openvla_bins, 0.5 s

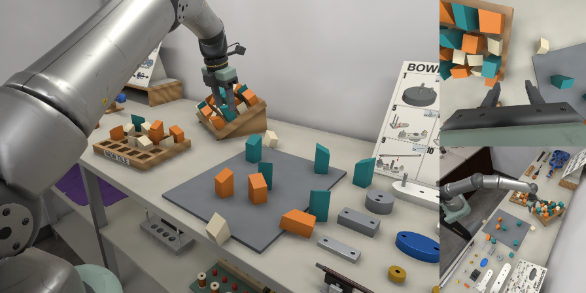R 16 -128 944, 19 83 52, 61 32 -73, 54. Base. Camera 406, -4 -91 -41

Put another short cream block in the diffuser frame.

215 153 123 126 144 137 125 128 128 128
